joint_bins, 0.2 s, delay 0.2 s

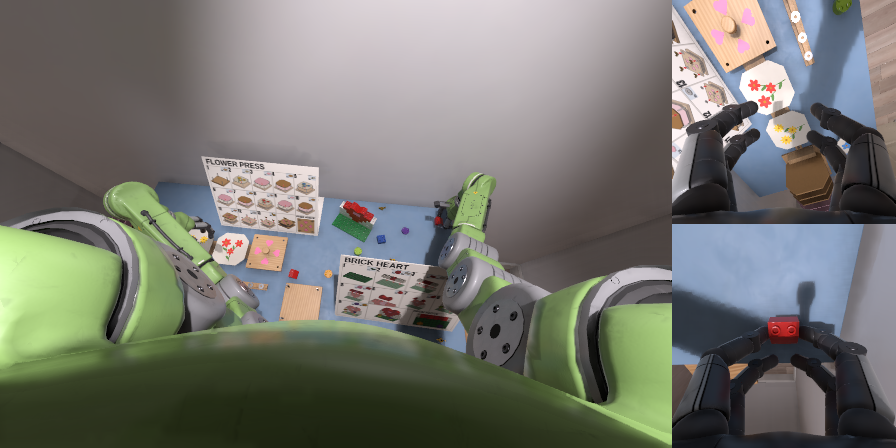R joints 24 32 -1 50 150 96 127, 539 -401 821, 0 -1 -100, 100 0 0, 27, tips 18 -21 147, 18 22 146, -18 15 144, -18 -15 144. L joints 53 -28 64 75 58 -146 -21, 291 473 991, -1 0 -100, -89 45 0, 58, tips 19 37 146, 18 -37 147, -18 -37 147, -18 37 146. Torso joints 842. Base. Camera 94 6 1666, 41 4 -91, 11 -99 0

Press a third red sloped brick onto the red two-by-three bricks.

141 124 143 141 112 164 119 24 128 128 128 128 128 128 128 128 128 128 128 128 128 128 128 128 128 128 128 116 128 128 128 128 128 128 128 128 128 128 128 128 128 128 128 128
